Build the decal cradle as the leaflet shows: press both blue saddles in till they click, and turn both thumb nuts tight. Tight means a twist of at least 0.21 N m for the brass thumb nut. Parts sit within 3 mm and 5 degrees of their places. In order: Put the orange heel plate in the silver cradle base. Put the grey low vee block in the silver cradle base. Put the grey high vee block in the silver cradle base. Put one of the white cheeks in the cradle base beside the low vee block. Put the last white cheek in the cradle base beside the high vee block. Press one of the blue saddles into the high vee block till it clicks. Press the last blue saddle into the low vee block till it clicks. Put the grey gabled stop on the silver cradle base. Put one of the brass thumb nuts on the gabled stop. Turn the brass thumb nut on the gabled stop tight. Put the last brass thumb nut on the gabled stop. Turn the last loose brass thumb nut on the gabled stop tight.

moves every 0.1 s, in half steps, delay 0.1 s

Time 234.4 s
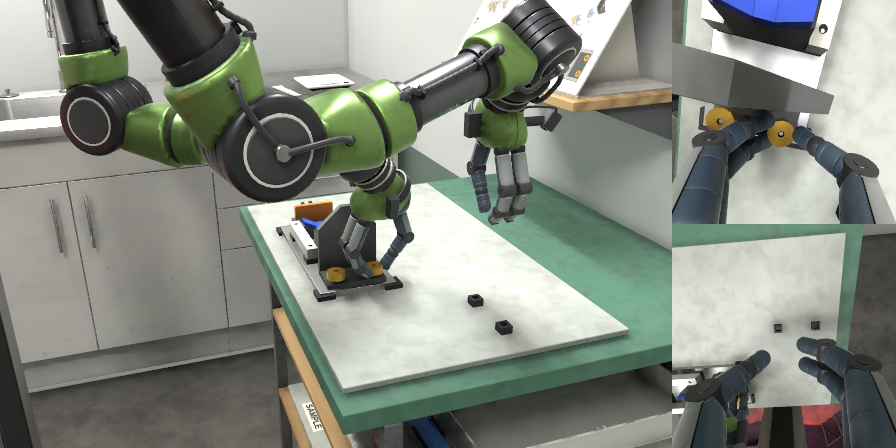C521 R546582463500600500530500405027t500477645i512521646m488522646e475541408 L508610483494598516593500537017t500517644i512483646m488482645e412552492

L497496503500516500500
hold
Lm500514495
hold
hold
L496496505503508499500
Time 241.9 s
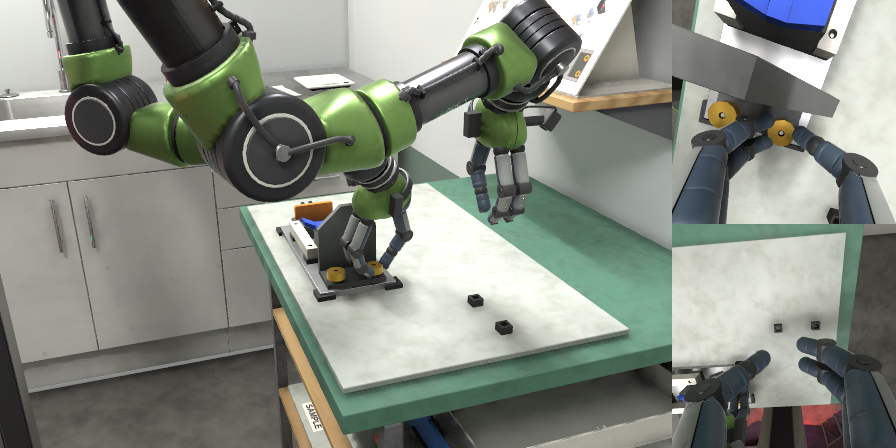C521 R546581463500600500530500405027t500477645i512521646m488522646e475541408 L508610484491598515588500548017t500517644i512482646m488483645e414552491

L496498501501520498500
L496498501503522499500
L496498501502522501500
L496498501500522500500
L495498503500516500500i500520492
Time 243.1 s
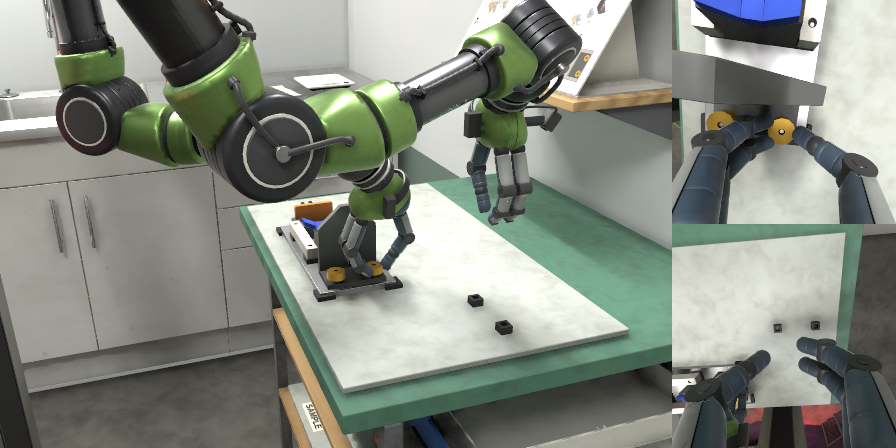C521 R546581463500600500530500405027t500477645i512521646m488522646e475541408 L508610483495599516595500531017t500517644i512482646m488484645e410552492

L496498505500520500500
L496498505500522500500
L496498505500522500500
L496498507502522501500
L496498507502516501500
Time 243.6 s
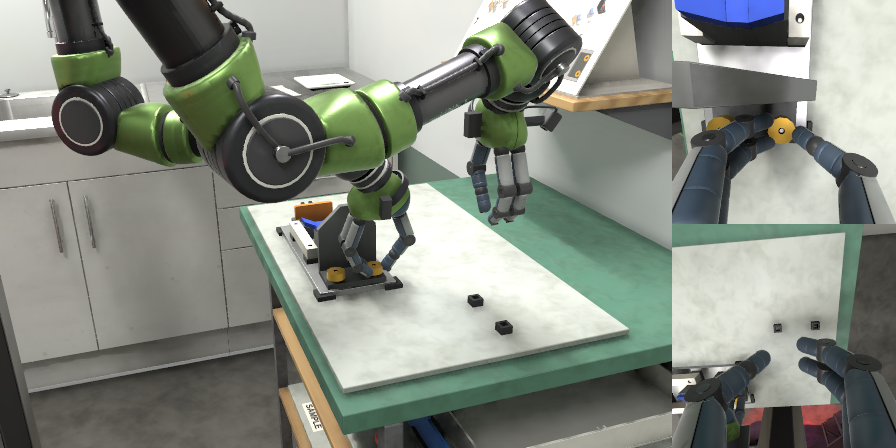C521 R546581463500600500530500405027t500477645i512521646m488522646e475541408 L508610483497599517598500519016t500517644i512481647m488485645e409552493

Li500522491m500510497
hold
L496498507500504500500
hold
hold
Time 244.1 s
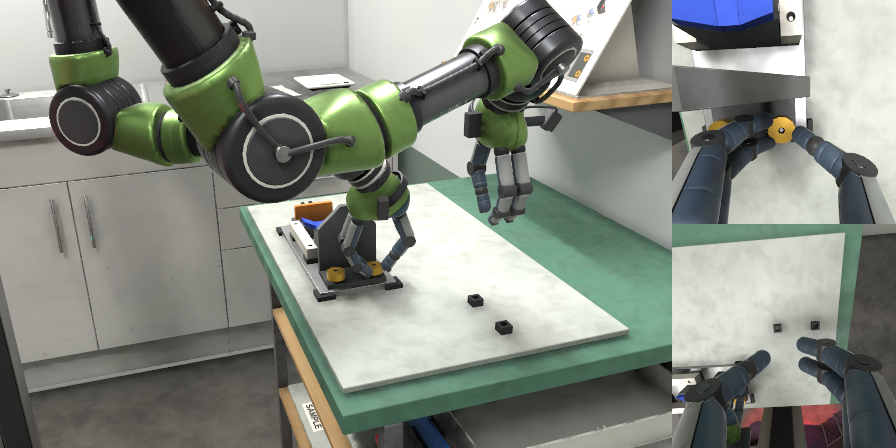C521 R546581463500600500530500405027t500477645i512521646m488522646e476541408 L508610483498598517599500513016t500517644i512481647m488485645e408552493

hold
L496496507t500489496i500512496m500505499
Lt500501500i500501500m500501500
L495494509t500502500i500499500m500498500
L495490509t500502500i500498500m500497500
L498474506t500503500i500496500m500496500
L504452495496502499500t500505500i500495500m500495500
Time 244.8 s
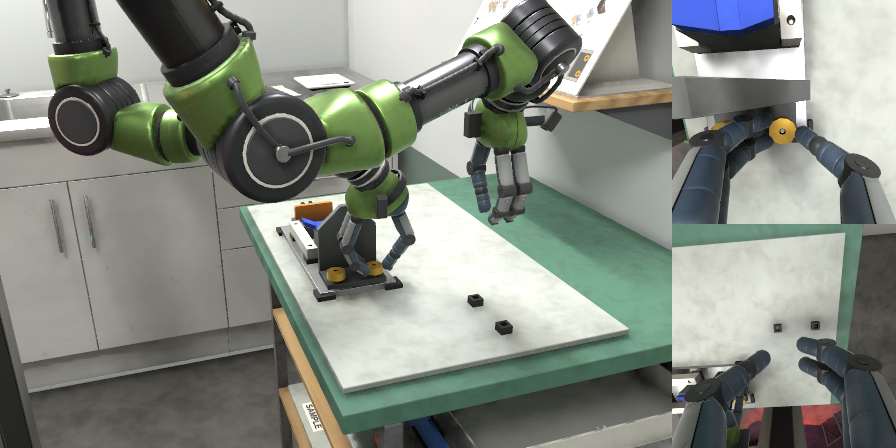C521 R546581463500600500531500405027t500477645i512521646m488522646e476541408 L507609483498598517599500512023t500520645i512479647m488482646e407552493

L508420475490500499500t500505500m500494500
L511396459484500497500
L511384451480500498500
L512386456480500498500m500499501
L511406466484500499500
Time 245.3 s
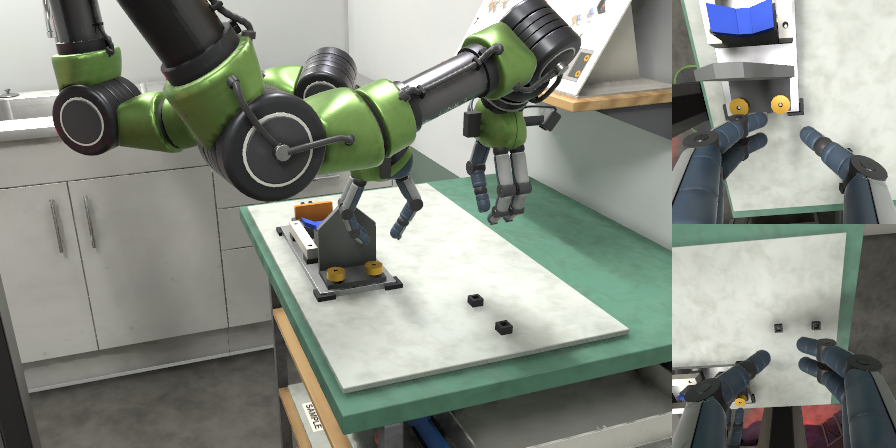C521 R546581463500600500530500405027t500477645i512521646m488522646e476541408 L510590477500600508599499512033t500525645i512475647m488476646e411552492

L507430477487500500500
L502460486t500501501
hold
L499494497498500499500
hold
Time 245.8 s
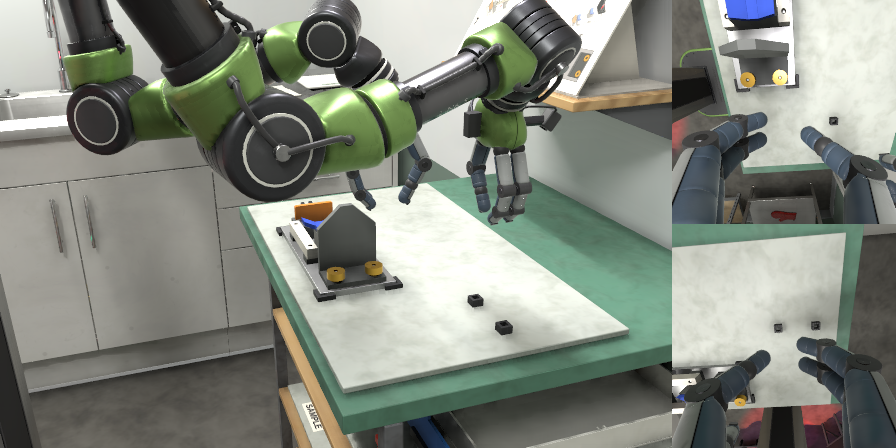C521 R546581463500600500530500405027t500477645i512521646m488522646e476541408 L511579473500600501599500512034t500526646i512475647m488475647e415552491

hold
hold
hold
hold
hold
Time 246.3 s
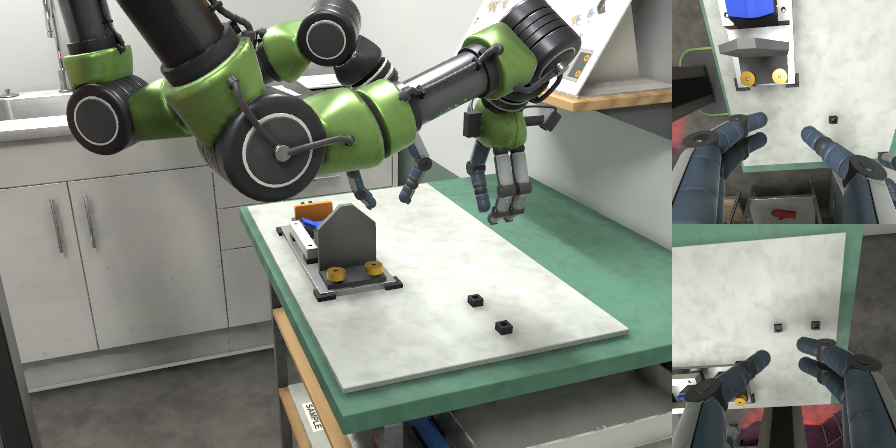C521 R546581463500600500530500405027t500477645i512521646m488522646e476541408 L511579473500600500599500512034t500526646i512475647m488475647e415552491

hold
hold
hold
hold
hold
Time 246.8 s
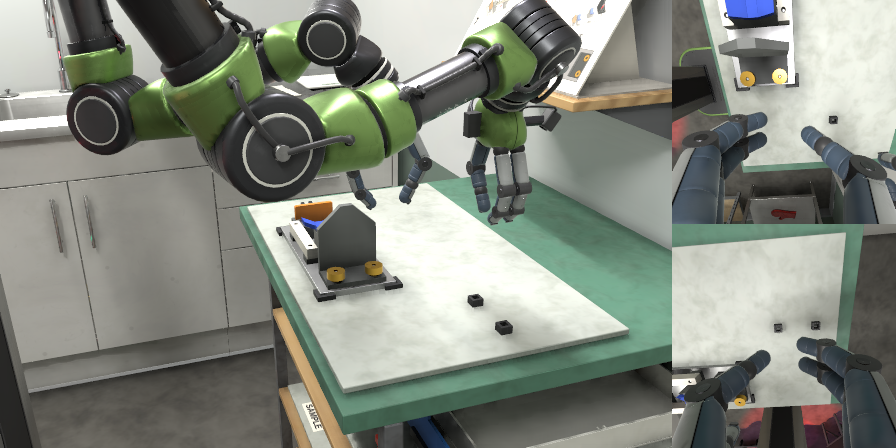C521 R546581463500600500530500405027t500477645i512521646m488522646e476541408 L511579473500600500599500512034t500526646i512475647m488475647e415552491

done
